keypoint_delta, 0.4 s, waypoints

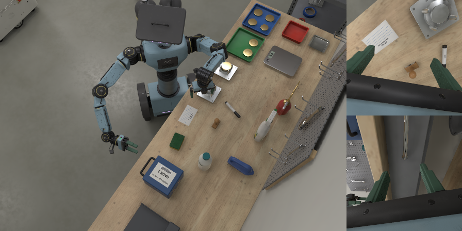R -298 1857 579, 91 -2 -42, -9 97 -24, 60. L 119 1570 822, 0 100 0, 98 0 20, 110. Camera 2656, -3 92 40, 100 3 0

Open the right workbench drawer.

R560498446475503451490509490 L500501500
